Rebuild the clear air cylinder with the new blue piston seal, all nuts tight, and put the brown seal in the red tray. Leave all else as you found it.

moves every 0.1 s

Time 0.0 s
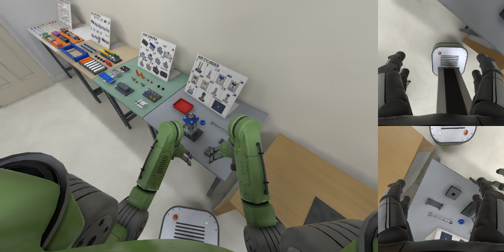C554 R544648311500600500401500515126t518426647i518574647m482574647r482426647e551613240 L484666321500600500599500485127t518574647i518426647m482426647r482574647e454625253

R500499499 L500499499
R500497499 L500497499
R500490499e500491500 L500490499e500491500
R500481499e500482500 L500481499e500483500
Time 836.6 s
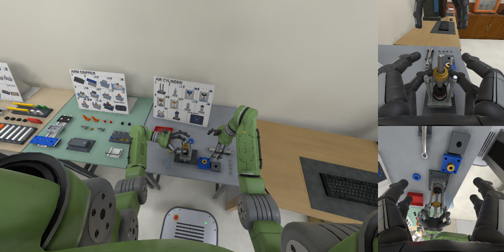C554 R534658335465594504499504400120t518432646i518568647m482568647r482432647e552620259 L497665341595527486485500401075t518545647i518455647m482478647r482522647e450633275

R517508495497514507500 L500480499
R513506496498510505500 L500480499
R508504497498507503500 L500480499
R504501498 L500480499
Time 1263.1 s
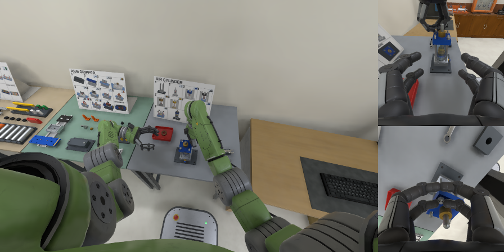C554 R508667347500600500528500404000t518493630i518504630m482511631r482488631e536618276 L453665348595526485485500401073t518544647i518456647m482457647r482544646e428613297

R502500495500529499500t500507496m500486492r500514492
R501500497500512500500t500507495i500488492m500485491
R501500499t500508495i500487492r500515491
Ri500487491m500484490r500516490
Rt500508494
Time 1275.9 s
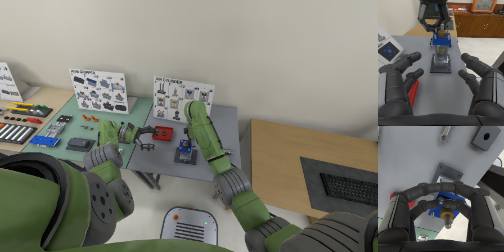C554 R508667346500600500521500402000t518495628i518505629m482511631r482488631e536619276 L453665348595526485485500401073t518544647i518456647m482457647r482544646e428613297

R501500497500512500500
R501500499
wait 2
Rt500511491i500481485m500475481r500525482
Rt500499498i500497496m500490493r500510493
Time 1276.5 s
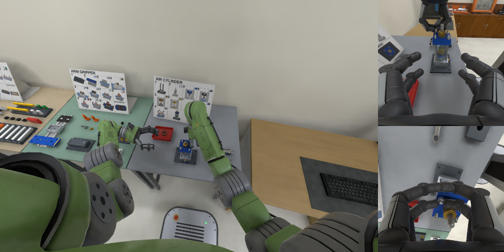C554 R508667346500600500511500401000t518495628i518505629m482511631r482488631e536619275 L453665348595526485485500401073t518544647i518456647m482457647r482544646e428613297

Rt500491502i500509502m500503499r500498499
Rt500490502i500511502m500505499r500496499
Rm500505500
Rt501497501r500497501
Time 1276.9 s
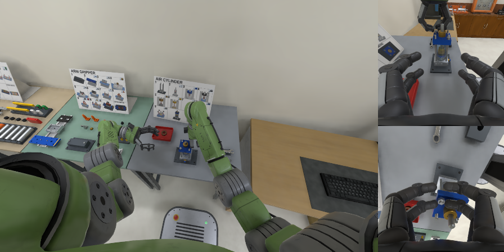C554 R508667346500600500511500401012t518485630i518513630m482515630r482485630e536619275 L453665348595526485485500401073t518544647i518456647m482457647r482544646e428613297

hold
R501499499500497500500m500499500
R500499502500481500500m500499500
R499499504500463500500
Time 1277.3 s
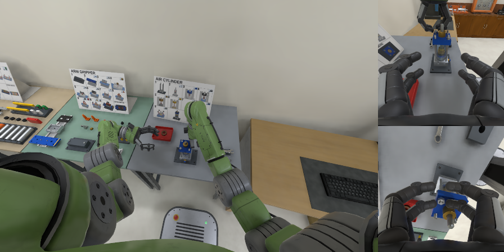C554 R508667346500600500521500402015t519485631i518515630m482515630r482484631e536619276 L453665348595526485485500401073t518544647i518456647m482457647r482544646e428613297

R498499505500453500500
R497499505501451500500
R496499504501452500500
R495499502500455500500
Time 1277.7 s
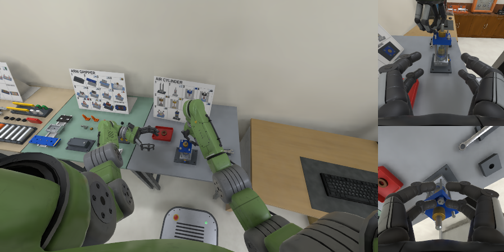C554 R507667349501600500578499438015t519485631i518515630m482515630r482484631e535615277 L453665348595526485485500401073t518544647i518456647m482457647r482544646e428613297

R497499501500471500500
R499499500500488501500
hold
hold
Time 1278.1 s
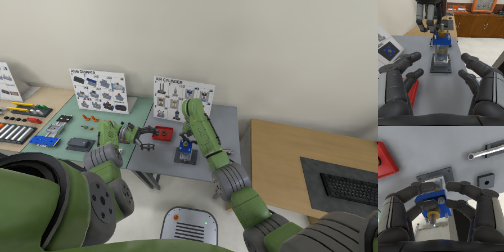C554 R506667349500600500592500461015t519485631i518515630m482515630r482484631e535614278 L453665348595526485485500401073t518544647i518456647m482457647r482544646e428613297

Rt500503500i500498500m500497500r500503500
Rt500505500i500495500m500495500r500505500
Rr500505500
Rt500504500i500495500m500495500r500505500
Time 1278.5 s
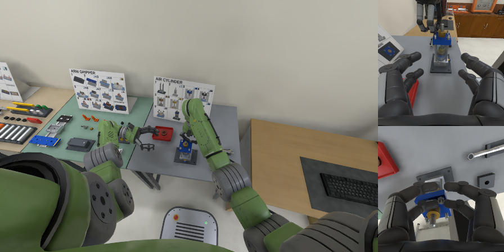C554 R506667349500600500592500460007t519489631i518512630m482512631r482488631e535614278 L453665348595526485485500401073t518544647i518456647m482457647r482544646e428613297

Rt500503500i500495500m500499500r500505500
Rt500503500i500495500m500500499r500500499
Rt500504500i500495500m500500499r500500499
R502500498t500504500
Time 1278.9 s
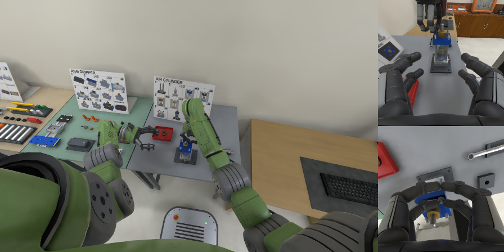C554 R506667349500600500592500460000t519492631i518507631m482512631r482488631e535614278 L453665348595526485485500401073t518544647i518456647m482457647r482544646e428613297

Rt500501499i500497498m500495498r500505498
Rt499507493i500487490m500485491r500516491
Rt499514488i500477481m500476483r500526482
Rt500518484i500473475m500470475r500532473
R502500498501503500500m500470474
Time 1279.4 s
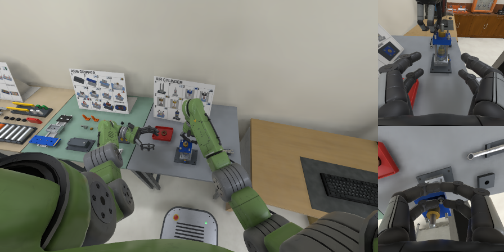C554 R506667349500600500592500460000t518495629i518504629m482511631r482488631e535614278 L454665348595526485485500401073t518544647i518456647m482457647r482544646e428613297

R504500497501519500500i500474477
R506500495500537500500t500517486
R507500494500547500500
R506500493500548500500
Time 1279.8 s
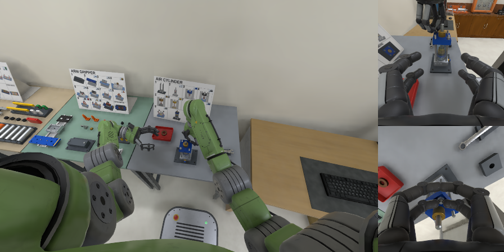C554 R507667348500600500566500425000t519495629i518504629m482511630r482488631e536616277 L454665348595526485485500401073t518544647i518456647m482457647r482544646e428613297

R505500492500548499500
R504500492500546500500
R503500494500529500500
R502500497500511500500
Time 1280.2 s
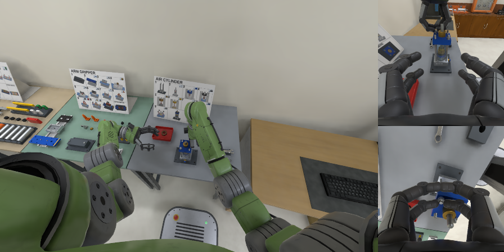C554 R509667346500600500513500401000t519495629i518504629m482511630r482488631e537620275 L454665348595526485485500401073t518544647i518456647m482457647r482544646e428613297

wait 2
Rm500470475
Rt499511491i500481485m500476482r500525481
Rt500499498i500497496m500491494r500510493
Rt500491502i500510502m500503500r500498499
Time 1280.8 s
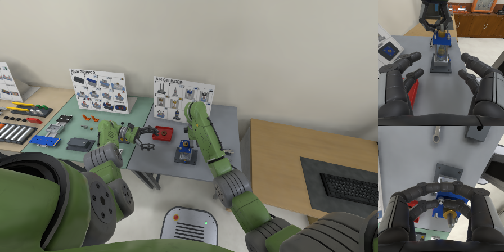C554 R509667346500600500511500401000t519493628i518504628m482511630r482488631e537620275 L454665348595526485485500401073t518544647i518456647m482457647r482544646e428613297

Rt500491502i500511502m500505500r500496499
Ri500510503
hold
R500498499500500500500m500501500
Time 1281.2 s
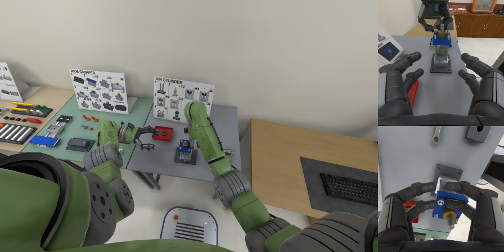C554 R509667346500600500511500401014t518485630i518515631m482516631r482484630e536620275 L453665348595526485485500401073t518544647i518456647m482457647r482544646e428613297

R500498500500497500500
R499499502500481500500
R499499504500463500500r500501500
R498499505500453500500
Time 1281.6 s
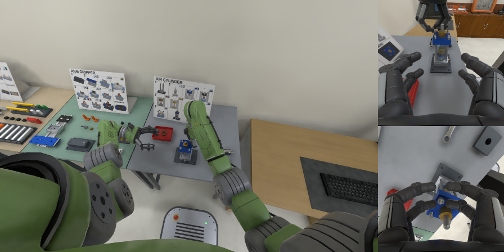C554 R508667347501600500544500410014t518485630i518515631m482516630r482484630e536618276 L453665348595526485485500401073t518544647i518456647m482457647r482544646e428613297

R497500505500451500500
R495499505500451500500
R495499503500455501500
R497499501500471501500
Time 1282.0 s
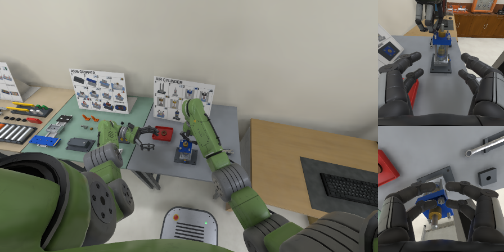C554 R506667349500600500590499456014t518485630i518515631m482516630r482485630e535614278 L453665348595526485485500401073t518544647i518456647m482457647r482544646e428613297

hold
R501499499501498500500
Re499495501
hold
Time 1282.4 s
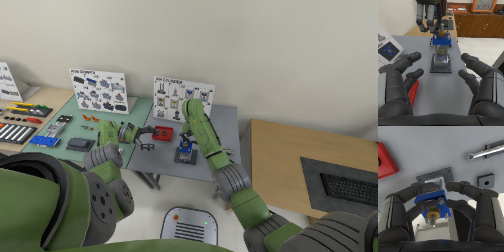C554 R506667349500600500592500460014t518485630i518515631m482516630r482485630e535614278 L453665348595526485485500401073t518544647i518456647m482457647r482544646e428613297

hold
Rt500503500i500497500m500497500r500502500
Rt500505500i500495500m500495500r500504500
Ri500495500r500504500
Rt500504500i500495500m500495500r500504500
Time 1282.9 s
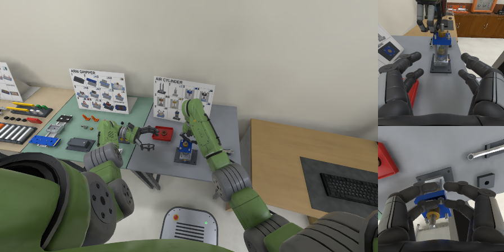C554 R506667349500600500592500460006t518489630i518511631m482512631r482488630e535614278 L453665348595526485485500401073t518544647i518456647m482457647r482544646e428613297

Rt500503500i500495500m500495500r500502500
Rt500503500i500495500m500499500r500499500
Rt500503500i500495499m500500499
Rt500504500
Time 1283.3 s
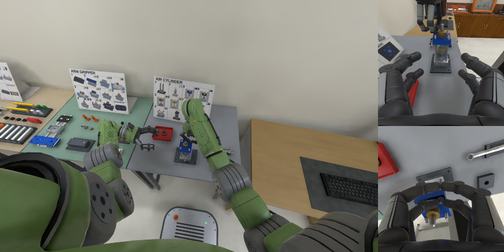C554 R506667350500600500592500460000t518492631i518506631m482511631r482487631e535613278 L453665348595526485485500401073t518544647i518456647m482457647r482544646e428613297

Rt500501499i500497498m500496498r500503498
Rt500502497i500494496m500493497r500507497
Rt500503497i500492496m500491497r500508497
Ri500492496m500491496r500509497
R501499499500503500500t500504498i500492496m500490495r500510495
R503500497500519500500t500505497i500492495m500489494
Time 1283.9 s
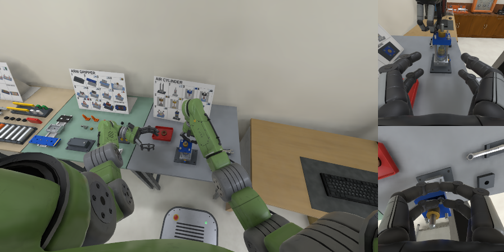C554 R506667350500600500592500460000t518493630i518504630m482511631r482488631e535613278 L453665348595526485485500401073t518544647i518456647m482457647r482544646e428613297

R505500495500537500500i500491495m500488494r500511494
R506500494500547500500t500506496i500491494m500487493r500512493
R505500493500549500500t500507496i500490493m500486492
R504500492500549500500i500489493r500513492
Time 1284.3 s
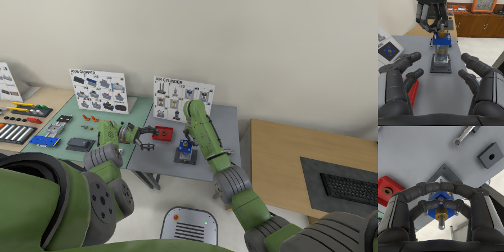C554 R508667348500600500552500415000t518493630i518504630m482511631r482488631e536617277 L453665348595526485485500401073t518544647i518456647m482457647r482544646e428613297

R503500492500546500500t500508495i500488492m500485491r500514491
R502500495500530500500m500484491r500515491
Ri500487491m500483490
Rt500509494i500486490m500483489r500516490
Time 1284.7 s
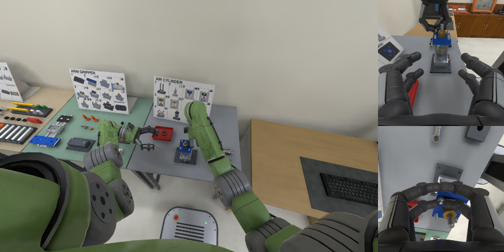C554 R508667346500600500511500401000t518493630i518504630m482511631r482488631e536619275 L453665348595526485485500401073t518544647i518456647m482457647r482544646e428613297

Ri500485490m500482489r500517489
hold
Rt500505496i500491493m500487492r500513492
Rt500498499i500502498m500496497r500504497
Rt500492501i500511500m500503499r500497499
Ri500511501m500505499
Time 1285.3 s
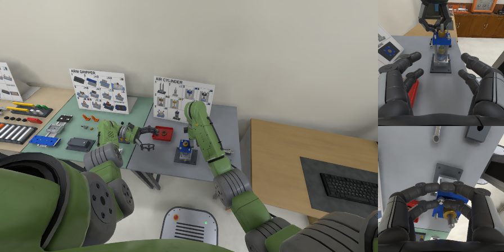C554 R508667346500600500511500401000t518490629i518507629m482512631r482488630e536619275 L453665348595526485485500401073t518544647i518456647m482457647r482544646e428613297

Rm500505500r500496500
Ri500504501m500503500
Rt500499500
R501499499500497500500
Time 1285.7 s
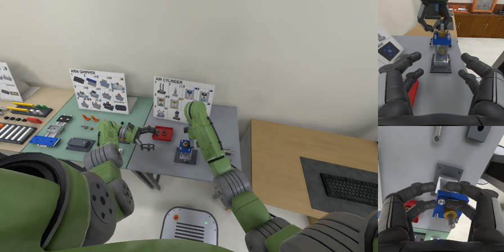C554 R508667346500600500511500401014t518485631i518515630m482516630r482484630e536619275 L453665348595526485485500401073t518544647i518456647m482457647r482544646e428613297

R500499501500481500500
R499499504500463500500
R497500505500454500500
R496499505500452500500
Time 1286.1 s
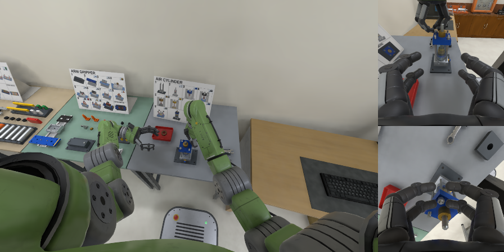C554 R508667348501600499552499415014t518485631i518515630m482516630r482484630e536617277 L453665348595526485485500401073t518544647i518456647m482457647r482544646e428613297

R496499504501451500500
R496499503501454501500
R497499501500471501500
R499499499500489500500
